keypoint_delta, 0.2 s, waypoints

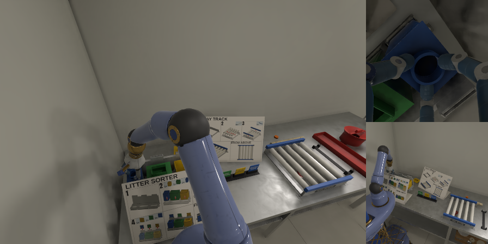R -247 665 443, -26 97 0, -55 -15 82, 33, tips 0 -25 145, 21 12 145, -21 12 145. Base. Camera 828, 0 61 79, 100 0 0

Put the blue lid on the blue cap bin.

R507505509482493498499499475t499511496i489494494m515488491 B500500500
